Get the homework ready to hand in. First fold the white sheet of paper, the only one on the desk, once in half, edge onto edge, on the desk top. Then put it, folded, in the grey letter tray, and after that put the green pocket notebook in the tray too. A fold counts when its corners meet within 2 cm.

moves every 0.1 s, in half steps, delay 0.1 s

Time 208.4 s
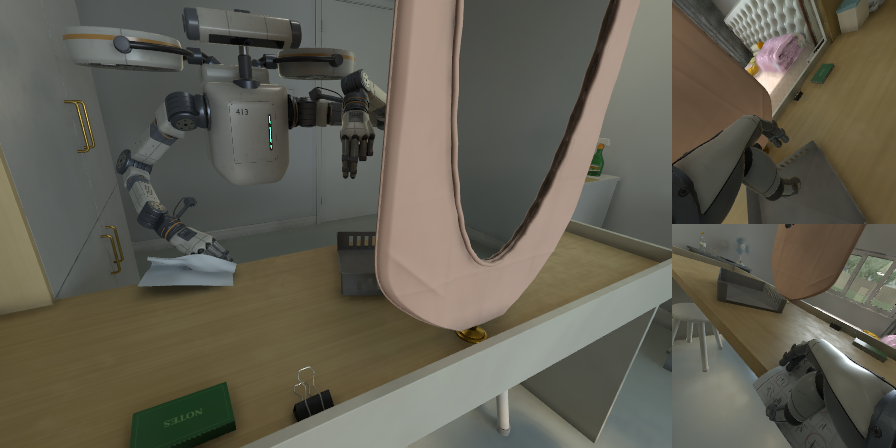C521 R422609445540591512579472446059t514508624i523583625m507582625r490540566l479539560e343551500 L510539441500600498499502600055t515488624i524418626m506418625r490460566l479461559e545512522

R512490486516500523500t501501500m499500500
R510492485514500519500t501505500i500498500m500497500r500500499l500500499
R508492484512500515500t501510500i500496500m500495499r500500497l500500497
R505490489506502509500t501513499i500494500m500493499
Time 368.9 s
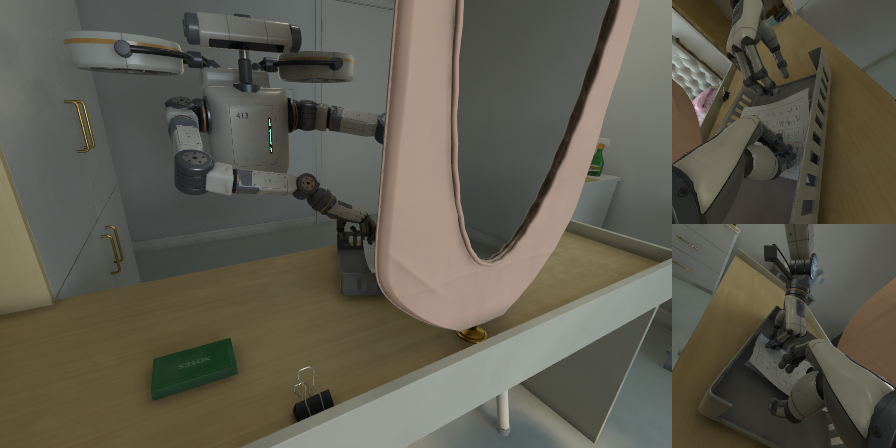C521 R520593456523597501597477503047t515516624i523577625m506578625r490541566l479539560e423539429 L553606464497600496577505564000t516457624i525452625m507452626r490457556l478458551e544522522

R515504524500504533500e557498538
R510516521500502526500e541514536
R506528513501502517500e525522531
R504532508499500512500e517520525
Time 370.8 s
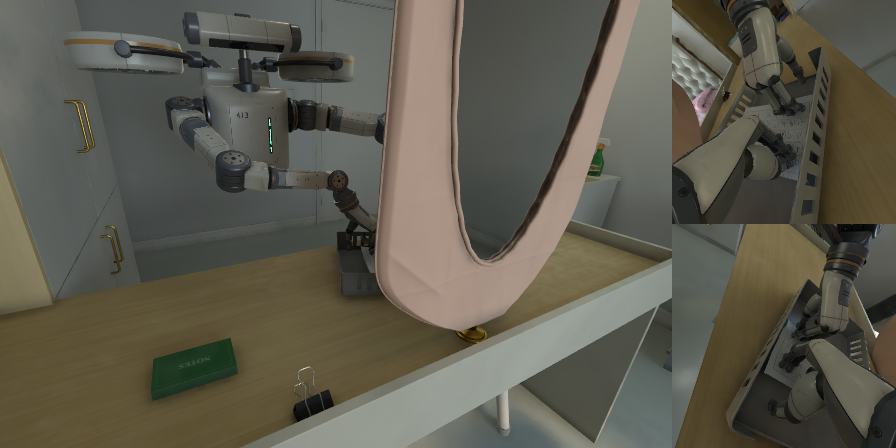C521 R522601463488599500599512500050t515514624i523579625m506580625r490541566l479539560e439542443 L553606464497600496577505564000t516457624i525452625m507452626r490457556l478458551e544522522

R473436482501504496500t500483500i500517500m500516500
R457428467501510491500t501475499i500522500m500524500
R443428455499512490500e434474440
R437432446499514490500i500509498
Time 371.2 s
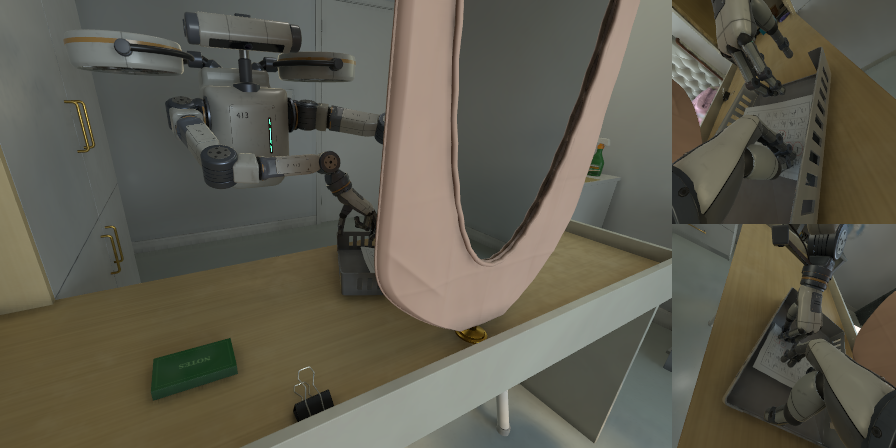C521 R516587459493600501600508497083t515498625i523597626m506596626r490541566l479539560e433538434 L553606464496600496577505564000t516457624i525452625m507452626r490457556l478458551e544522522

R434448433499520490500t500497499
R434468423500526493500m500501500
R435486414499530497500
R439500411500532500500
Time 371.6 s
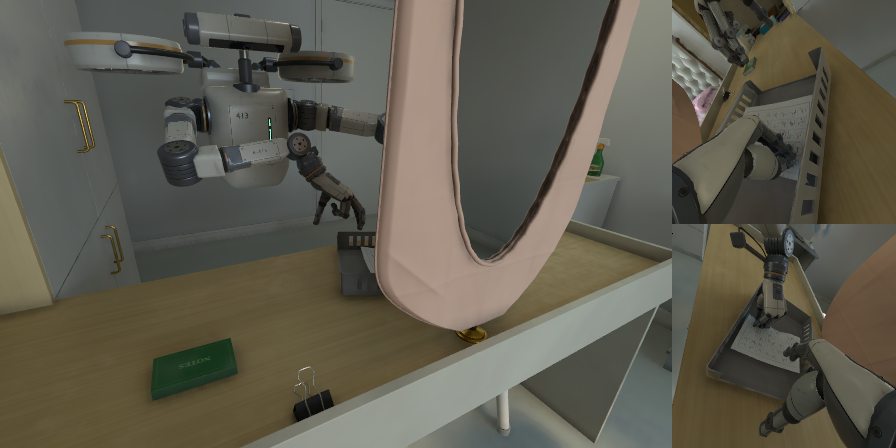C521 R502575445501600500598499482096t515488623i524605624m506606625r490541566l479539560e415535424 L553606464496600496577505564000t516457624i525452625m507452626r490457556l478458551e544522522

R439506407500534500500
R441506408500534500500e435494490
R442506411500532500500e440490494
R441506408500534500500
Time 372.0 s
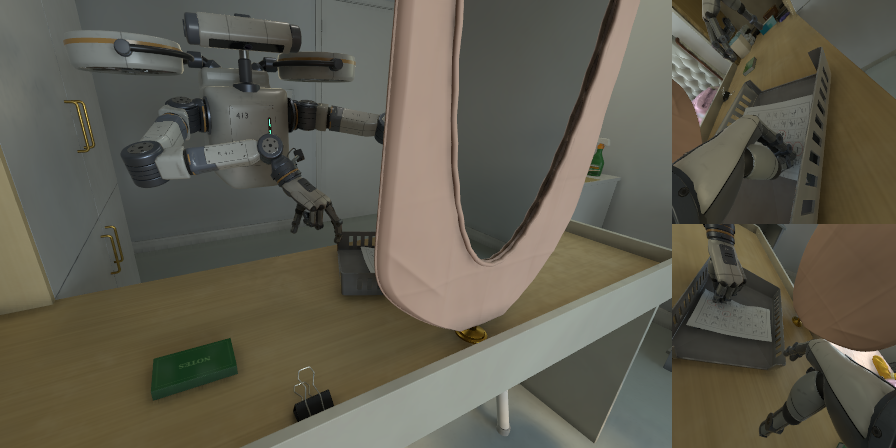C521 R490575427502600500592498461096t515488623i524605624m506606625r490541566l479539560e399534421 L553606464497600496577505564000t516457624i525452625m507452626r490457556l478458551e544522522

R441506408498534499500
R441506408497534501500
R442506411499532502500
R441506408500534500500
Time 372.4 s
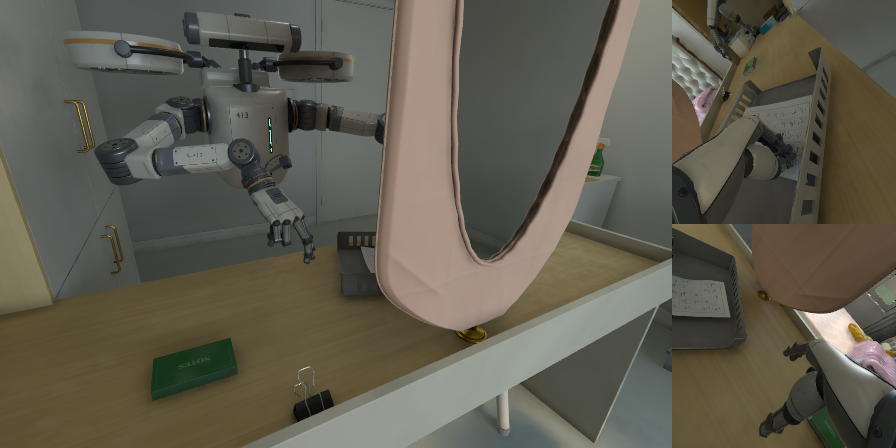C521 R477577407502600499579497439096t515488623i524605624m506606625r490541566l479539560e387533421 L553606464497600496577505564000t516457624i525452625m507452626r490457556l478458551e544522522

R441506408498534499500
R440508410497532501500e474490502
R440514413498530499500e479492503
R440522413498528499500e483498503
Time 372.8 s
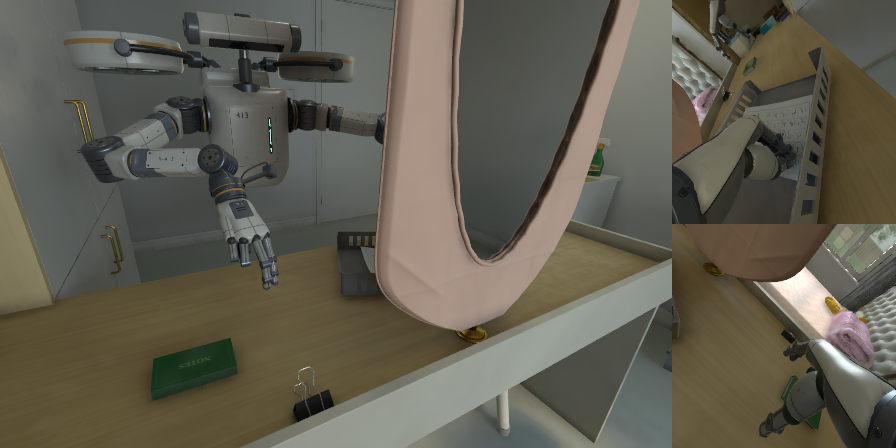C521 R462578385502600498559497419096t515488623i524605624m506606625r490541566l479539560e380532421 L553606464497600496577505564000t516457624i525452625m507452626r490457556l478458551e544522522

R445538420499520502500
R444554425499514502500
R449568435
R454572446498502499500
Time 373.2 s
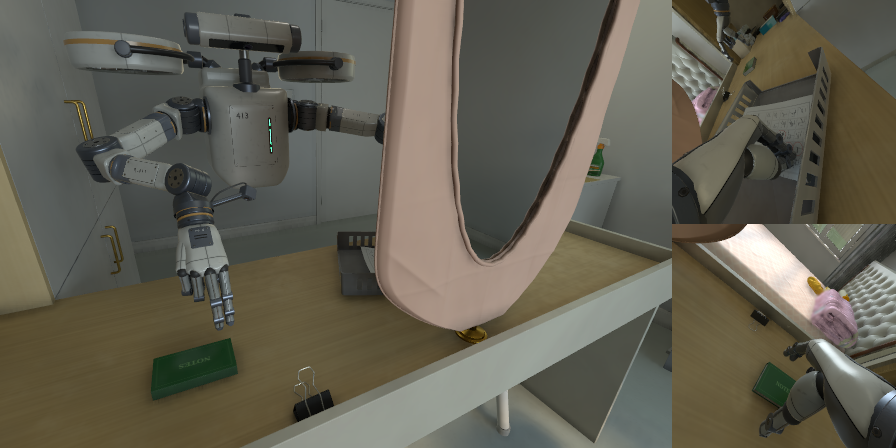C521 R449586366502600497545497411096t515488623i524605624m506606625r490541566l479539560e378533422 L553606464497600496577505564000t516457624i525452625m507452626r490457556l478458551e544522522

R473548468
R492516490
hold
hold
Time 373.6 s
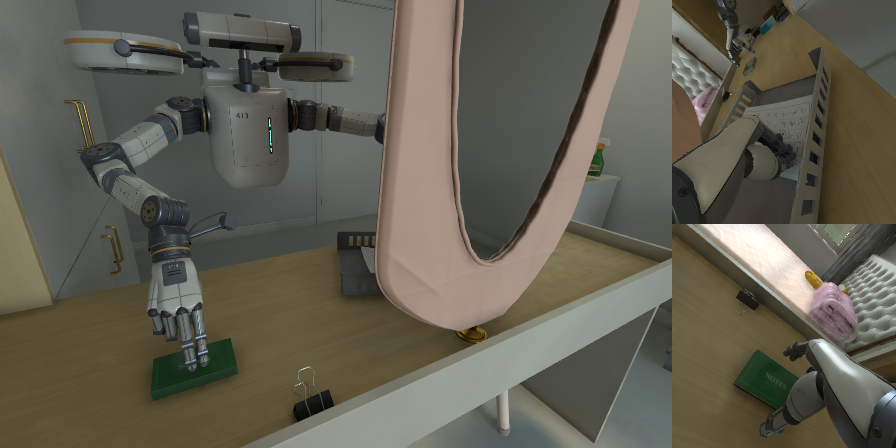C521 R443596359502600497544496410096t515488623i524605624m506606625r490541566l479539560e378536423 L553606464497600496577505564000t516457624i525452625m507452626r490457556l478458551e544522522

hold
hold
R503502502
hold
hold
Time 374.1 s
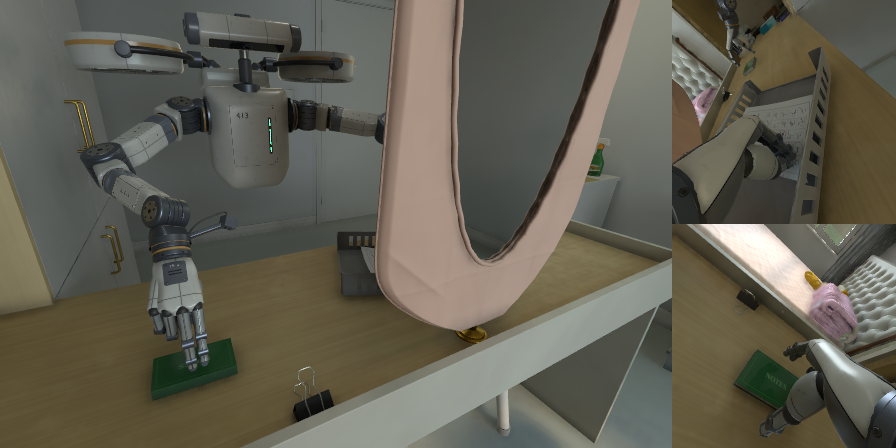C521 R443596359502600497544496410096t515488623i524605624m506606625r490541566l479539560e378537423 L553606464497600496577505564000t516457624i525452625m507452626r490457556l478458551e544522522

hold
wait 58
R502510497
R503524495
R503532495
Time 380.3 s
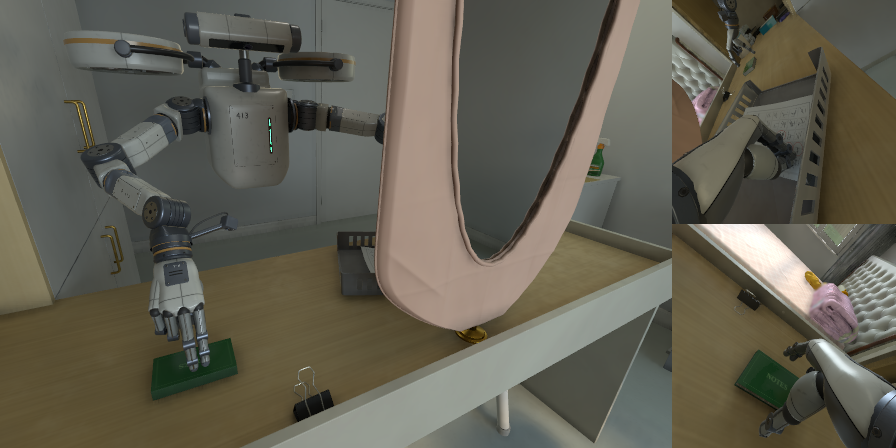C521 R443597359502600497544496410096t515488623i524605624m506606625r490541566l479539560e379537423 L553606464497600496577505564000t516457624i525452625m507452626r490457556l478458551e544522522

R501534496
R501532498
R500528500
R500516500
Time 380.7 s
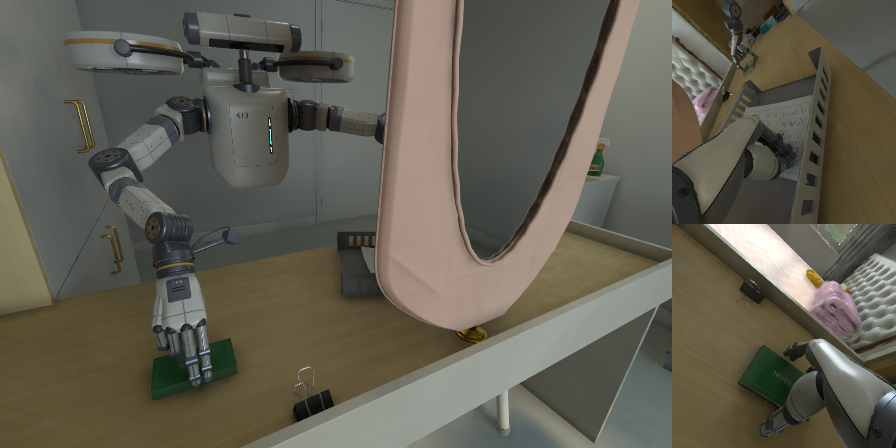C521 R443604358502600497544496410096t515488623i524605624m506606625r490541566l479539560e382540424 L553606464497600496577505564000t516457624i525452625m507452626r490457556l478458551e544522522

hold
hold
R501500498500502500500t500511502i500492502m500494500
Rt500517502i500483502m500488500
R500500500t500515501i500485501m500488500
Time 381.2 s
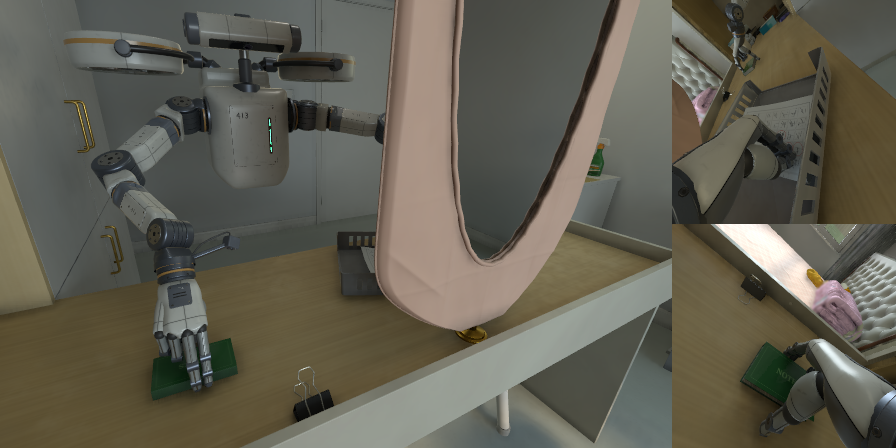C521 R443606358502600497543496410096t515490623i523604625m506605625r490541566l479539560e382541424 L553606464497600496577505564000t516457624i525452625m507452626r490457556l478458551e544522522

Rt500511500i500503500m500488500
Rt500510500m500488500
Rt499500500m500488500
Rt500508500i500494500m500498500r500500499l500500499
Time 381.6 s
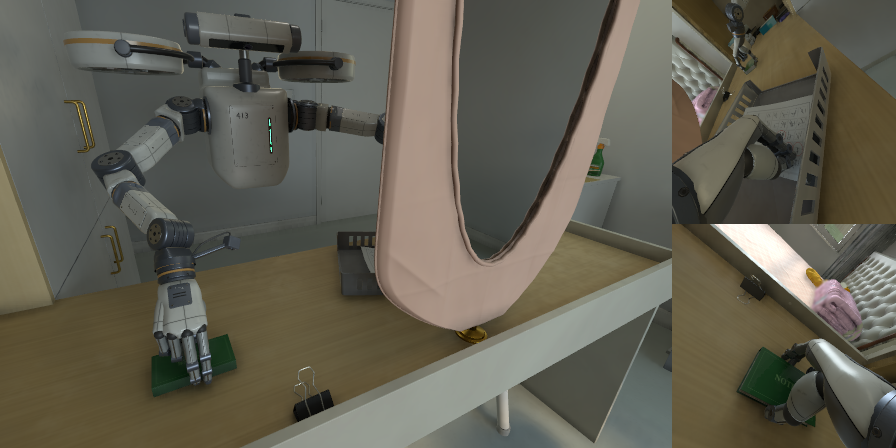C521 R443606358502600497543496410074t515506625i524599626m506591626r490541566l479539560e382541424 L553606464497600496577505564000t516457624i525452625m507452626r490457556l478458551e544522522

Rt500518499i500488501m500496499r500500497l500500497
Rt501528498i499486501m500493499
Rt501522498m500488499r500500497l501500497
Ri499491500m500486498r500500497l501501498
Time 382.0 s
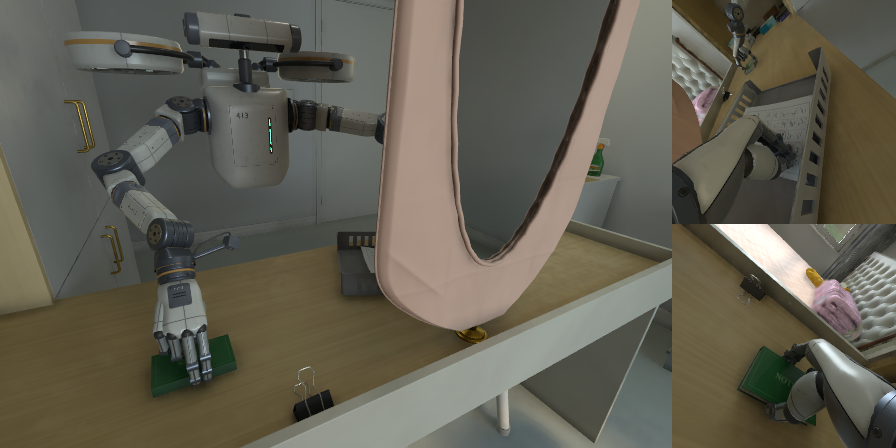C521 R443606358502600497543496410068t516509625i524592626m506592625r490541564l479540558e382541424 L553606464497600496577505564000t516457624i525452625m507452626r490457556l478458551e544522522

Rl501501498
Rt500520497i500492500r500500497l500500498
Rl500500498
R501492498m500487499r500501497l500500498
R503482499
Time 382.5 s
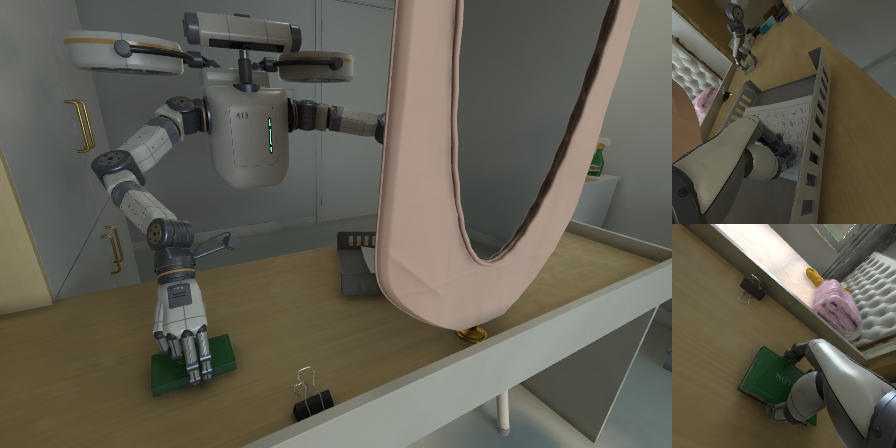C521 R443606358502600497543496410067t516509625i524591626m506591625r490540559l479540554e382541424 L553606464497600496577505564000t516457624i525452625m507452626r490457556l478458551e544522522

R509466508500496500500r499501498l500501498
R520452520500492500500
R539440535500486500500e488474492
R554434553500480500500r500501499l500501499e494472491
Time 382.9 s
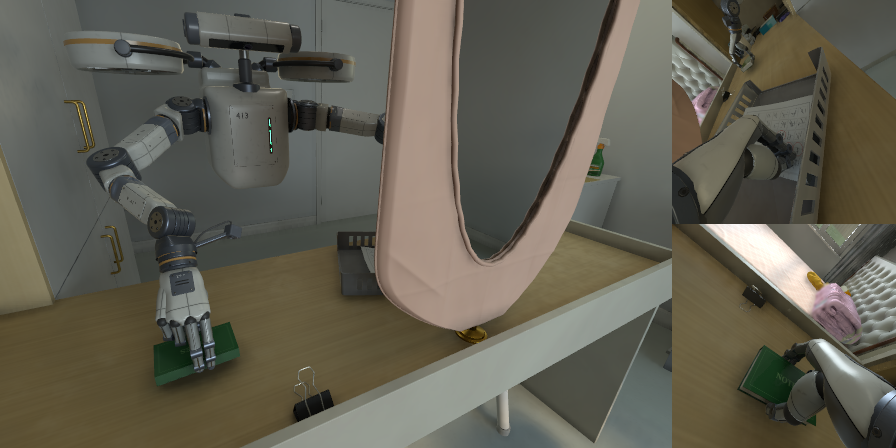C521 R445599360502600497546496411067t516510624i524591626m506592625r490541557l478541552e380539424 L553606464497600496577505564000t516457624i525452625m507452626r490457556l478458551e544522522

R563436561500476500500e500478493
R565442562500474500500e511482491
R570454568502472501500
R574468573502472501500
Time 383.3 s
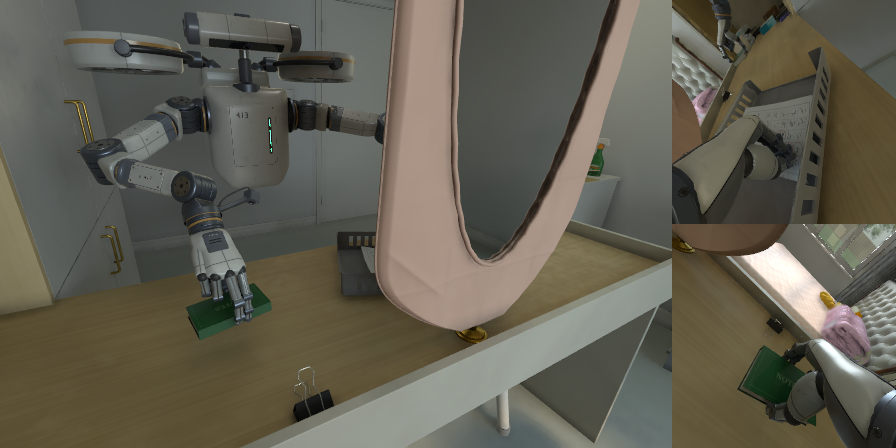C521 R458585373503600496560495420067t516510624i524591626m506592625r490542556l478542551e380533422 L553606464497600496577505564000t516457624i525452625m507452626r490457556l478458551e544522522

R576484577500470500500
R576496577500470500500
R577500575502470501500
R577500575500470500500e554502498
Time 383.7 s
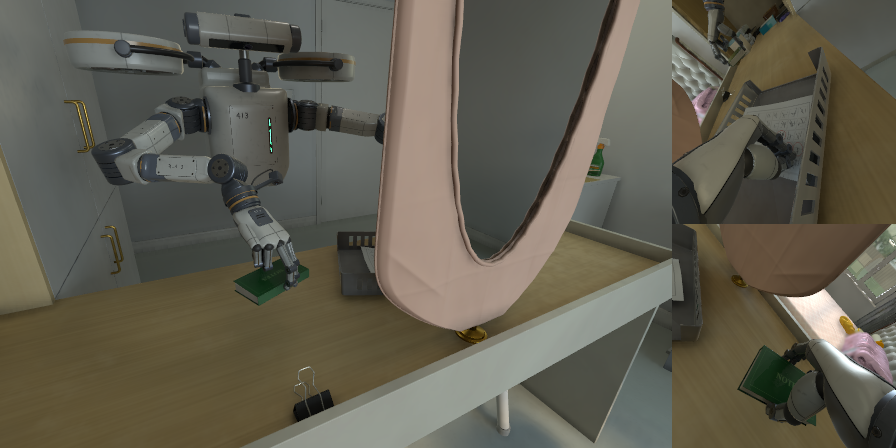C521 R475581389503600497577496436067t516510624i524591626m506592625r490542556l478542551e388534421 L553606464497600496577505564000t516457624i525452625m507452626r490457556l478458551e544522522

R579500576500470500500e555502500
R579500576501470498500e560504504
R578502578501470498500e565504507
R577500575500472500500e567502511
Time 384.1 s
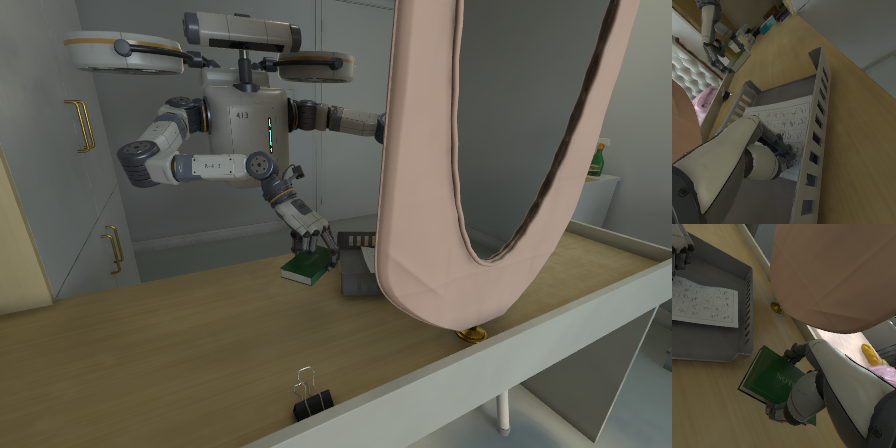C521 R492581407503600498589496455067t516510624i524591626m506592625r490542556l478542551e401535421 L553606464497600496577505564000t516457624i525452625m507452626r490457556l478458551e544522522

R576500577500470500500e569500515
R576500577500470500500
R577502575501472498500
R577506575501472498500
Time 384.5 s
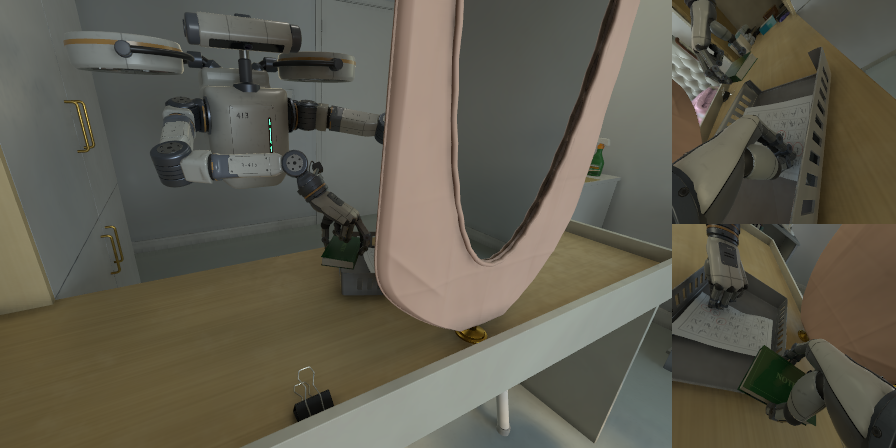C521 R507582422503600499596496474067t516510624i524591626m506592625r490542556l478542551e416535424 L553606464497600496577505564000t516457624i525452625m507452626r490457556l478458551e544522522

R567512566500474500500
R557518555498478499500e558492531
R552524551499480497500e554488531
R547522545499482497500e547496534
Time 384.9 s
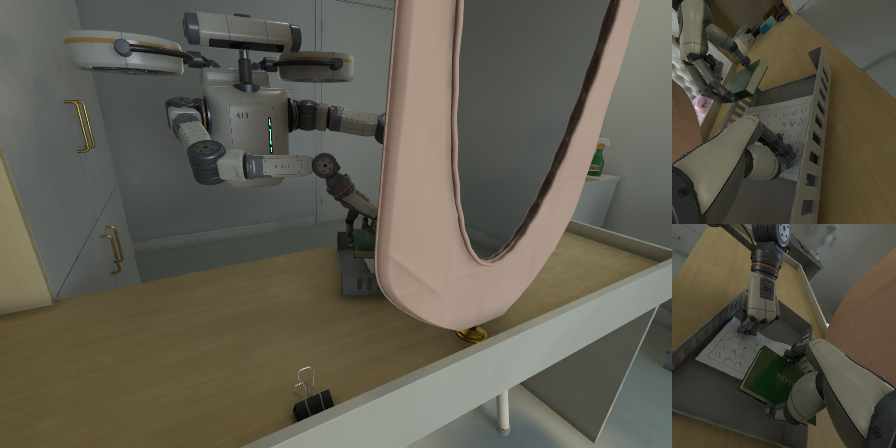C521 R524584439503600500600497496067t516510624i524591626m506592625r490542556l478542551e431535432 L553606464497600496577505564000t516457624i525452625m507452626r490457556l478458551e544522522

R530514527500490500500
hold
hold
hold
